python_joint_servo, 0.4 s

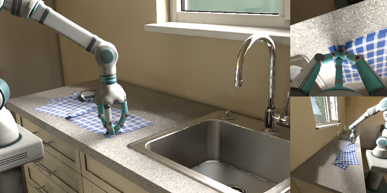R joints 31 -9 25 109 0 54 -76, 351 -277 19, 0 0 -100, 71 71 0, 1, tips 0 -8 179, 5 9 178, -9 7 175. Camera -367 -1386 538, 60 75 -29, 77 -63 -5
arm.servo_j([0.539, -0.157, 0.445, 1.906, 0.002, 0.950, -1.325])
arm.gripper.move(0.001)
arm.move_thumb(0.000, -0.008, 0.179)
arm.move_index(0.005, 0.009, 0.178)
arm.move_middle(-0.009, 0.007, 0.175)

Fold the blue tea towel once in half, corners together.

arm.servo_j([0.531, -0.175, 0.404, 1.874, 0.002, 1.040, -1.317])
arm.gripper.move(0.021)
arm.move_thumb(0.000, 0.019, 0.161)
arm.move_index(-0.023, -0.014, 0.152)
arm.move_middle(0.013, -0.008, 0.156)
